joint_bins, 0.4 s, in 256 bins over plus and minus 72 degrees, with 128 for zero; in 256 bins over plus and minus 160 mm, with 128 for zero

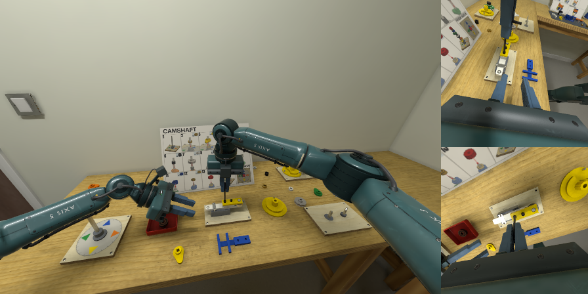R joints 87 12 -80 75 -94 99 63, 508 -21 955, -1 0 -100, -1 -100 0, 5. L joints 56 56 -66 108 -67 46 -52, 452 90 923, 11 -84 -53, -99 -14 0, 30. Torso joints 358. Base. Camera 120 -1 1315, 89 -1 -46, -1 -100 0

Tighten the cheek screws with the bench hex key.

128 128 128 128 128 128 131 1 128 128 128 128 128 128 128 69 128 128 128 128
